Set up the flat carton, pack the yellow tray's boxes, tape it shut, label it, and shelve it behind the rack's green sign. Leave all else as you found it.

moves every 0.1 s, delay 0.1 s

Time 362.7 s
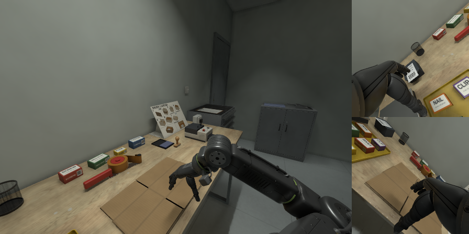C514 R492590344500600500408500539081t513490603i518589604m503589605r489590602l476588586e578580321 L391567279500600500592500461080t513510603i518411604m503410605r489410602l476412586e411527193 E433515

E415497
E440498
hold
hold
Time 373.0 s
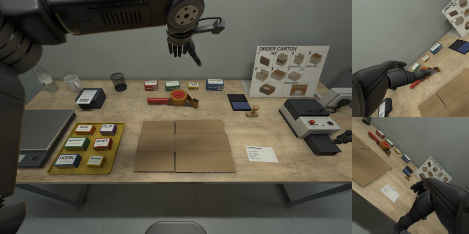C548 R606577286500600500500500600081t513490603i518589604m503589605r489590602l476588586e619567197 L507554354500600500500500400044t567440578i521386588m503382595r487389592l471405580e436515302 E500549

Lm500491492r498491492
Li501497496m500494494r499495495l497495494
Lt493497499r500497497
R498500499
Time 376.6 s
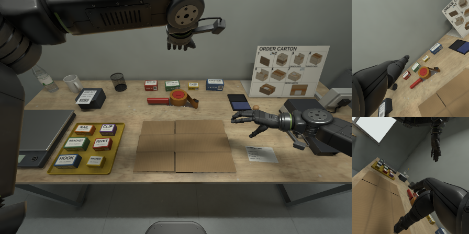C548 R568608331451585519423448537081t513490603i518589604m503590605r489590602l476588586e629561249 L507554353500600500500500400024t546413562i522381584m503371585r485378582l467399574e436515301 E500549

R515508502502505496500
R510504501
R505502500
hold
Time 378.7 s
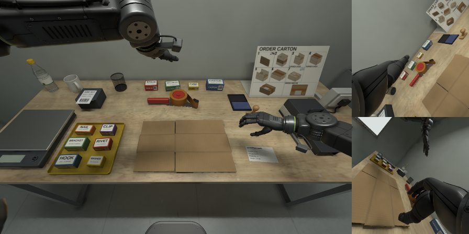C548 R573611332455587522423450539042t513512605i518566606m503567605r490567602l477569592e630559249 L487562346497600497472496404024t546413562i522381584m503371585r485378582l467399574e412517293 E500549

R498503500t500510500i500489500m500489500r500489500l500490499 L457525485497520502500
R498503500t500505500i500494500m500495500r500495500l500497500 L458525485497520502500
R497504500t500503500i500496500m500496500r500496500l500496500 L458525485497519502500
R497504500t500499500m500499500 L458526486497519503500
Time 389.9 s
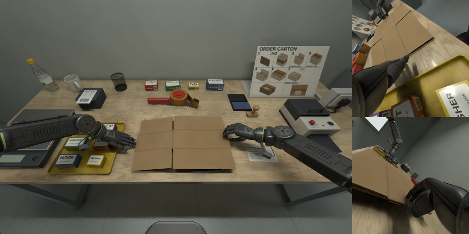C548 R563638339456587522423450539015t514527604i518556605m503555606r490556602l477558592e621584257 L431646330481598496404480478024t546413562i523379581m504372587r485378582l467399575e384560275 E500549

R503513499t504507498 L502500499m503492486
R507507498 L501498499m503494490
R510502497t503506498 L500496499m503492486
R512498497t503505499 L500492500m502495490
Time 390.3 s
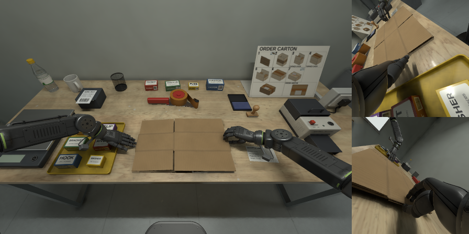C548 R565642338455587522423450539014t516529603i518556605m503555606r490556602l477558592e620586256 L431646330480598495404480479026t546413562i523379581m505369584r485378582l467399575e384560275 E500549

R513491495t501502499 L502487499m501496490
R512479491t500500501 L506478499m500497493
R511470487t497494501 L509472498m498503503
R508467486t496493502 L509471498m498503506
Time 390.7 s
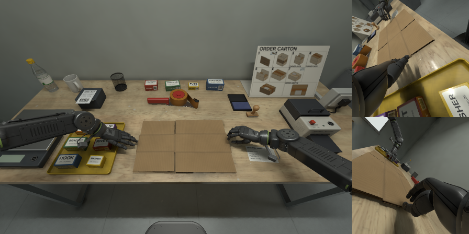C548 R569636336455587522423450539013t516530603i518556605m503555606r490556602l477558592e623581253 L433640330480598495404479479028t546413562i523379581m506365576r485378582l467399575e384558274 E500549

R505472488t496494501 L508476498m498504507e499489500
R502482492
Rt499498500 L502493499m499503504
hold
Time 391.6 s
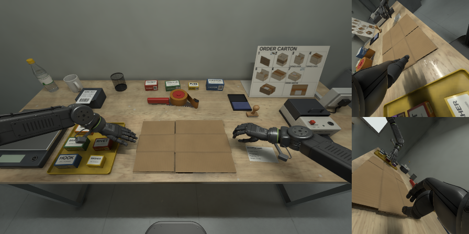C548 R570629333455587522423450539019t512523604i518556605m503555606r490556602l477558592e626576250 L435634330480598495404479479025t546413562i523379581m503371586r485378582l467399575e383555273 E500549

B464500500
B454500500
B452500500
B458500500
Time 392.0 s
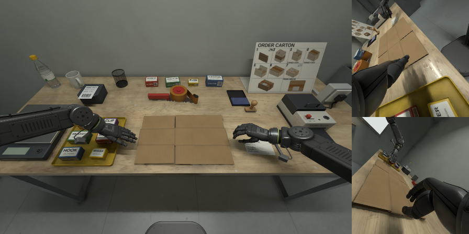C548 R570629332455587522423450539019t512523604i518556605m503555606r490556602l477558592e626575247 L435634329480598496404479479025t546413562i523379581m503371586r485378582l467399575e383555270 E500549

B472500500
hold
hold
hold
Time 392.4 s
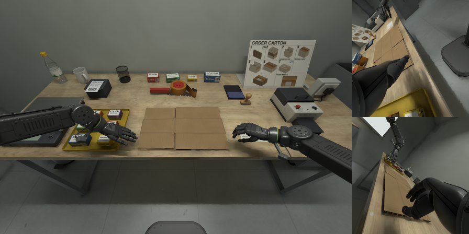C548 R570629335455587523423450539019t512523604i518556605m503555606r490556602l477558592e626576253 L435634331480598496404479479025t546413562i523379581m503371586r485378582l467399575e383555276 E500549

hold
hold
hold
hold
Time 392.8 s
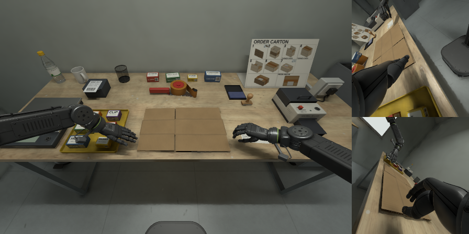C548 R570629333455587522423450539019t512523604i518556605m503555606r490556602l477558592e626575250 L435634330480598495404479479025t546413562i523379581m503371586r485378582l467399575e383555274 E500549

L500501501
hold
hold
hold
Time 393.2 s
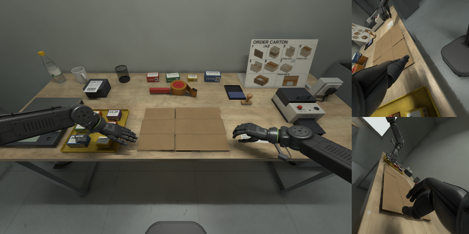C548 R570629333455587522423450539019t512523604i518556605m503555606r490556602l477558592e626576250 L435634330480598495404479479025t546413562i523379581m503371586r485378582l467399575e383555274 E500549

R496499497500503500500 L508497502500500499500
R491499497500507500500 L517495507501499498500
R485500495500512500500e502499490 L529493512501499497500
R482500494500516500500 L537492515501498496500
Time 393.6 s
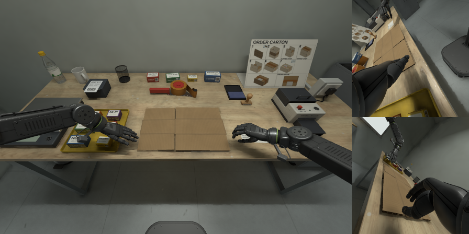C548 R569629333456587524424450543019t512523604i518556605m503555606r490556602l477558592e626575249 L438633332481598495404480479025t546413562i523379581m503371586r485378582l467399575e385555277 E500549

R480500492500518500500e503499486 L540491517501498496500
R479499492501519500500 L540492518501498495500
R478499492501519500500 L540493519502498495500
R477498493501518500500 L542495520502498495500e524502527
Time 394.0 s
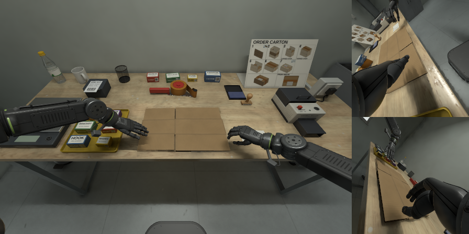C548 R562629331462587532434450557019t512523604i518556605m503555606r490556602l477558592e627574246 L451631337485599496404485477025t546413562i523379581m503371586r485378582l467399575e391556285 E500549

R477498494501518501500 L543497520502498495500
R478498494501519501500 L544500520502498496500
R480500493500519500500 L544501519
R480502491500519499500 L544503518501499498500
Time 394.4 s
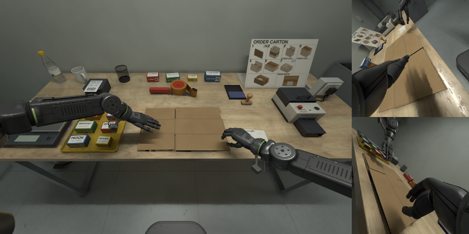C548 R555629330469586540448449569019t512523604i518556605m503555606r490556602l477558592e628570250 L465630344490599497404490474025t546413562i523379581m503371586r485378582l467399575e400556293 E500549

R480505491500518499500 L544505518e537506526
R479507492500518499500 L544508519
R478509492500518500500 L544510518
R477511492500518500500 L544513517
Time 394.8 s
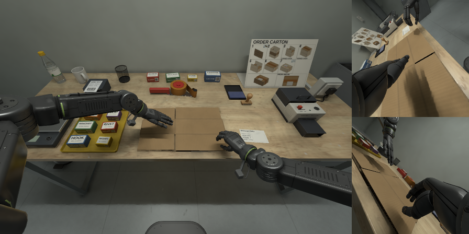C548 R549631328479586546464450578019t512523604i518556605m503555606r490556602l477558592e625576254 L480632351491600497404491474025t546413562i523379581m503371586r485378582l467399575e412559302 E500549

R477512492500519500500 L543515517
R478512493500518500500 L542516517e546515516
R482510495500515499500 L535514514
R487508496500512499500 L526511511
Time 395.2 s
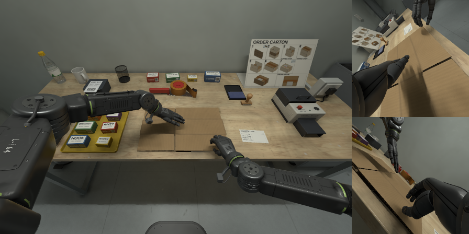C548 R542635326488586549481450584019t512523604i518556605m503555606r490556602l477558592e618588258 L494637357492600497404491474025t546413562i523379581m503371586r485378582l467399575e426564307 E500549

L515507506
R496502498
R498501499500501500500
R499500499 L499499499
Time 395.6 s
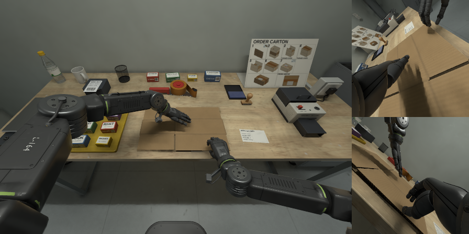C548 R539636325493587550487450586019t512523604i518556605m503555606r490556602l477558592e615592259 L499639359492600497404491474025t546413562i523379581m503371586r485378582l467399575e431566308 E500549

hold
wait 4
L499498499
hold
hold
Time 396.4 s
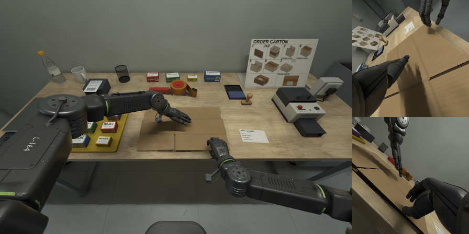C548 R539636325493587550488450586019t512523604i518556605m503555606r490556602l477558592e615592259 L499639359492600497404491474025t546413562i523379581m503371586r485378582l467399575e431565308 E500549

hold
R500505499 L499502499
R500510500 L499505499
R500515500 L500509499
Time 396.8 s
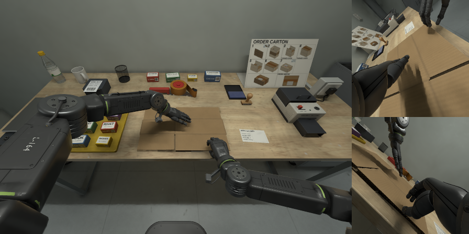C548 R540638325493587550488450586019t512523604i518556605m503555606r490556602l477558592e615592259 L499640359492600497404491474025t546413562i523379581m503371586r485378582l467399575e431566308 E500549

R500516501 L500510500
R500514502 L500510500
R501510503 L500508499
R500505503 L500506499
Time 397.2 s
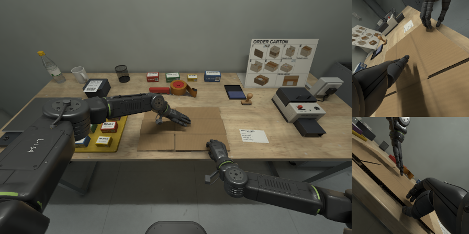C548 R540643326493587550488450586019t512523604i518556605m503555606r490556602l477558592e614594259 L499643360492600497404491474025t546413562i523379581m503371586r485378582l467399575e432568308 E500549

R500503504 L499505498
R500501504 L499505498
R500501505 L499505498
Rt500498501 L499505499
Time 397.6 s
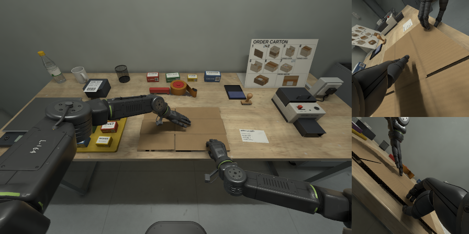C548 R540643328493587549488450586018t513525604i518556605m503555606r490556602l477558592e614594260 L499645360492600498404491474025t546413562i523379581m503371585r485378582l467399575e433570308 E500549

R499500504 L499504499
R499499503t500497501 L499503499m500501502
R500498503 Lm500501502
R500495503 Lm501502503
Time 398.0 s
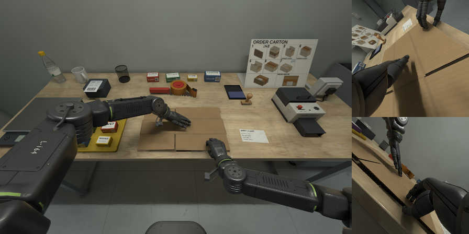C548 R540643329493587549488450586020t513523605i518556605m503555606r490556602l477558592e614594260 L499646360492600498404492473026t546413562i523379581m503369583r485378582l467399575e433571308 E500549

R500491502 Lm501502502
R500488501 Lm501502502
R499487500 L500501498
R499486501t500503499 Lm501504505
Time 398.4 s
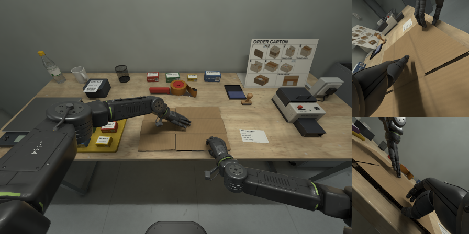C548 R540640329493587550488450586022t513521605i518556605m503555606r490556602l477558592e614593260 L499646360493600498404492473026t546413562i523379581m504369583r485378582l467399575e432571307 E500549

R499485502
R499484504 Lm501505506
R500484504
R500486505
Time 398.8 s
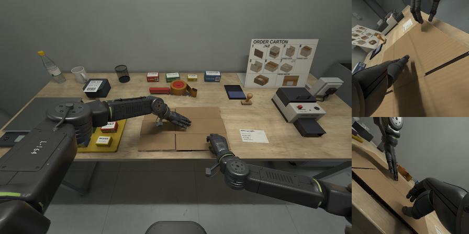C548 R540635331493587550488450586020t513523604i518556605m503555606r490556602l477558592e615591261 L499646360493600498404493473026t546413562i523379581m503369584r485378582l467399575e432571307 E500549

R500489504 Lm501505506
R500493503 Lm501506506
Lm501506507
hold
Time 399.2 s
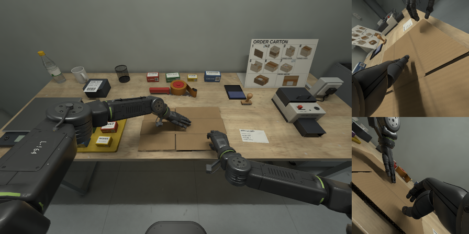C548 R540632332493587550488450586019t513523604i518556605m503555606r490556602l477558592e615590262 L499646360493600498404493473025t546413562i523379581m503370584r485378582l467399575e432571307 E500549

Lm501506507
hold
Lm501507507
R495499498t500494500i500506500m500506499r500506500l500506500
R488500495t500492500i500508500m500508499r500508500l500508500
R480502491m500507500 Lm501507507
R472506489
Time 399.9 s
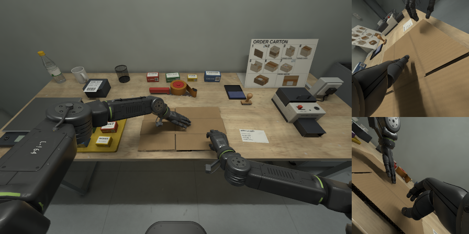C548 R538632331493587550488450586031t512518604i518561605m503561605r490562602l477564592e613592263 L499646360493600498404493473025t546413562i523379581m503370585r485378582l467399575e432571307 E500549

R470509489i500501500
R473513492 L498503498m502507508
R480515494
R485518496 L499504498m502508508
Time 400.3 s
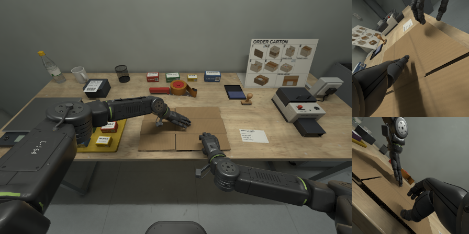C548 R529636328493587550488450586035t512515604i518563605m503563605r490564602l477565592e607599265 L499646360493600498404493473025t546413562i523379581m503370584r485378582l467399575e432571307 E500549

R490517498 L499504498
R495515499 L499505498
R498511501 Lm501509509
R500506501
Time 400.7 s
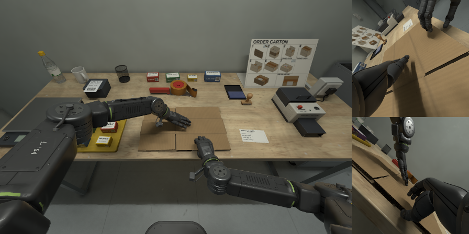C548 R526641328493587550488450586035t512515604i518563605m503563605r490564602l477565592e604602265 L499646360494600498404493473026t546413562i523379581m504370583r485378582l467399575e432571307 E500549

R500503502 Lm501509510
R500501501
hold
Lm502511512
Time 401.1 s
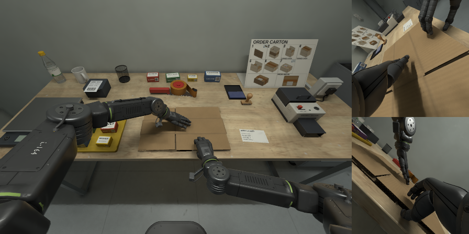C548 R526642329493587549488450586034t513516604i518563605m503563605r490564602l477565592e604602265 L499646360494600499404494473026t546413562i523379581m504369583r485378582l467399575e432571308 E500549

Rt500499501
Lm502512512
Lm502511511
R501501502t500498500
R501501504 Lm502512512
R501502506t500497500
R500502506 Lm502513512
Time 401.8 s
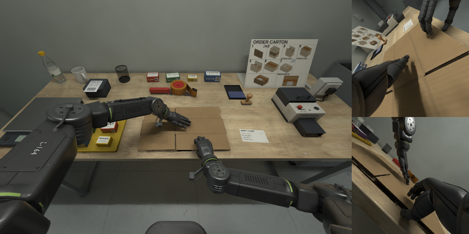C548 R527642329493587549488450586034t513517604i518563605m503563605r490564602l477565592e604602266 L499646360494600499404494473025t546413562i523379581m504370584r485378582l467399575e432571308 E500549

R500502506
R500501506t499497501 Lm502513513
R499500505
R499499504 Lm502513513
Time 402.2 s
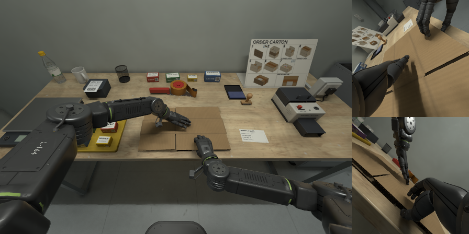C548 R526642331493587549488450586034t513516605i518563605m503563605r490564602l477565592e604602267 L499646360494600499404494473025t546413562i523379581m504370584r485378582l467399575e432571308 E500549

R499499504t499497500
R500498505t499498500 Lm502513512
R500498505
R500497506t499501500
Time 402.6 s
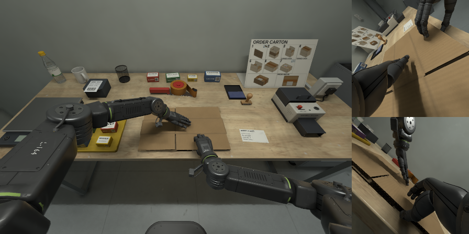C548 R526641332493587549488450586039t513512605i518563605m503563605r490564602l477565592e604601267 L500646360494600499404494473025t546413562i523379581m504370585r485378582l467399575e432571308 E500549

R500496506t499503500 Lm502514513
R501494506t499505499
R501492506t499507499
R500489507t499510499
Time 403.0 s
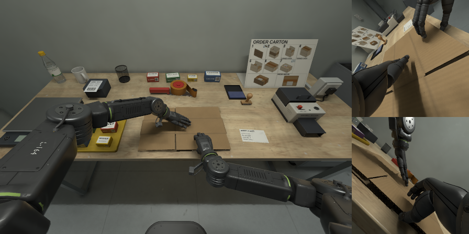C548 R526640333493587549488450586043t513508605i518563605m503563605r490564602l477565592e604601268 L500646360494600499404494473025t546413562i523379581m504371585r485378582l467399575e432571308 E500549

R499487508t499511499
R499485508t500513499 Lm502515513
R499483508t500514499 Lm504515513
R499481509t501515499
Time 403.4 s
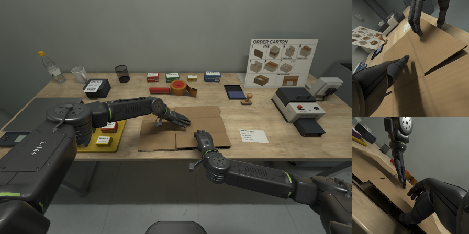C548 R526637335493587549488450586042t511508604i518563605m503563605r490564602l477565592e604599269 L499646360495600499404494473025t546413562i523379581m500371585r485378582l467399575e432571308 E500549

R499481509t501517499
R499485509t501518498 Lm506515514
R500490507t502518498
Rt502518498 Lm510516514
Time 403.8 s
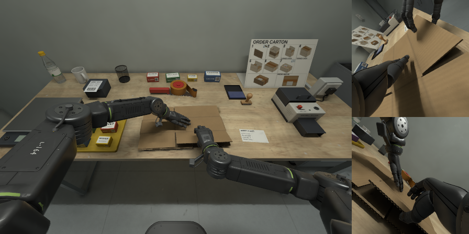C548 R526632337493587549488450586039t511511605i518563605m503563605r490564602l477565592e604598271 L499646361495600499404495472025t546413562i523379581m498371585r485378582l467399575e432571308 E500549

Rt502517498 Lm511515514
hold
R499498501
Lm510516515
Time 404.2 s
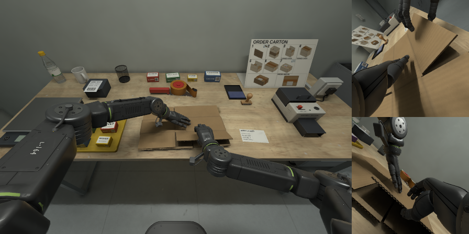C548 R526631338493587549488450586031t513519604i518563605m503563605r490564602l477565592e604598271 L499646361495600499404495472025t546413562i523379581m499371585r485378582l467399575e432571307 E500549

Rt501509498 Lm511516515
Rt501507499
R498496503t501506499 Lm512516514
R497494505t501505499 Lm512516514
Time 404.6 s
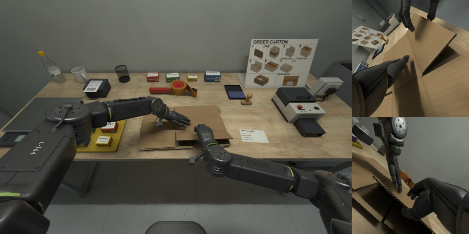C548 R526631338493587549488450586030t513520604i518563605m503563605r490564602l477565592e604598271 L499646361495600499404495472025t546413562i523379581m500371585r485378582l467399575e432571307 E500549

R496490509t501504499 Lm513516514
R496487513t501504499 Lm513516514
R492483515500499500500e485518493 Lm513516514
R495484515501500500500t502505499e473542470 L499506495498503504500m514517513
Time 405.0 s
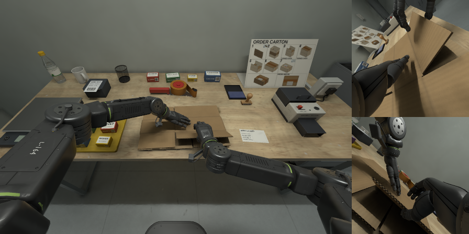C548 R525628341493587549487450586034t512516604i518563605m503563605r490564602l477565592e602598273 L499646361495600499404495471025t546413562i523379581m501371585r485378582l467399575e432571307 E500549

R499489511t502506500e467551459
R504494506 Lm514517513
R504497503
Rt501510499e493507494 Lm514518514
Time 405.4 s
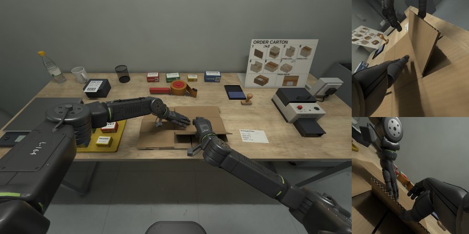C548 R525626344493587549487450586038t514513605i518563605m503563605r490564602l477565592e595611263 L499646361495600499404495471025t546413562i523379581m502371585r485378582l467399575e432571307 E500549

R501498502501501500500t500511499 Lm514518514
hold
Rt500512498
Rt499512498
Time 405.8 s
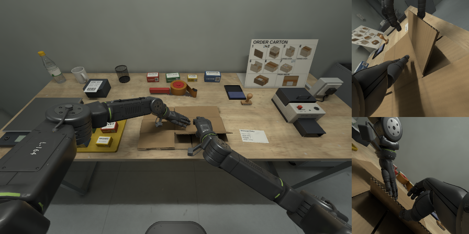C548 R525626344493587550488450586037t514513605i518563605m503563605r490564602l477565592e594612262 L499646361495600499404495471025t546413562i523379581m504371585r485378582l467399575e432571307 E500549

Lm513518515
R501498501500503500500t499511498
R502497502500507500500
R503496503501512500500 L500506495m513518514
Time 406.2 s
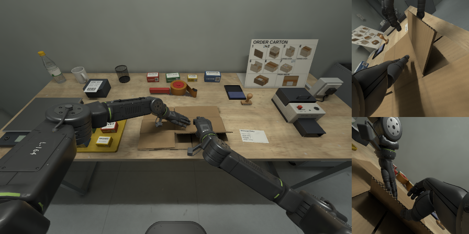C548 R525626344494587550490450586035t513516604i518563605m503563605r490564602l477565592e593612262 L499646361495600499404495471025t546413562i523379581m504371586r485378582l467399575e432571307 E500549

R504495505501515500500e474515499
R504494506501518500500e465519496
R503493508500518500500e459520496 Lm512517514
R502492511500516500500e461516500
